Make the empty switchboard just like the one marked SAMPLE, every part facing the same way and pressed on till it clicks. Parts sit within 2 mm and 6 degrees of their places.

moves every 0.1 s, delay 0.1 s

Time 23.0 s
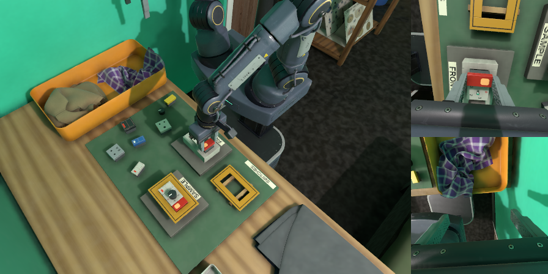C557 R437654489500600500432500574110e497590539 L501698371500600500424500435043e554588397

L500505501
L500505501
L500506501
L500506501
L500505501
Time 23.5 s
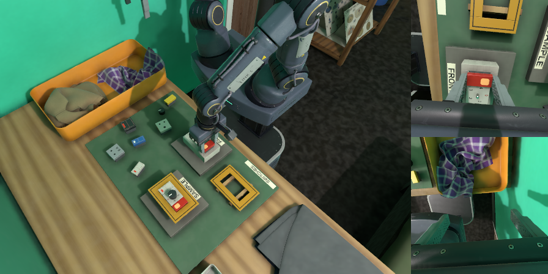C557 R437654489500600500432500574110e497590539 L502701371500600500425500434043e552589396

L500506501
L500508501
hold
hold
L500502500
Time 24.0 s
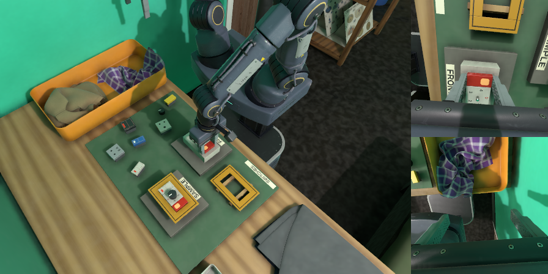C557 R437654489500600500433500574110e497590539 L502702371500600500425500434043e551589396

L500500500
hold
hold
L500500500500500500515
L500500500500500500514
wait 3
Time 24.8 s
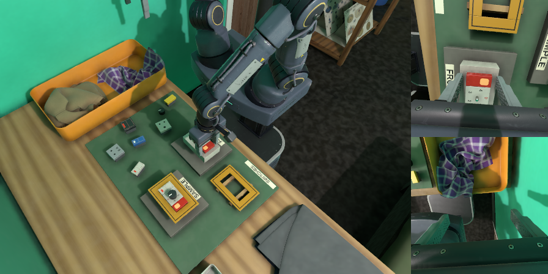C557 R437654489500600500432500574110e497590539 L501702371500600500425500434057e551589396

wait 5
L500487501
L498475500
L486469496500499501500
L471471492500497500500e492502498
L457481489500494500500
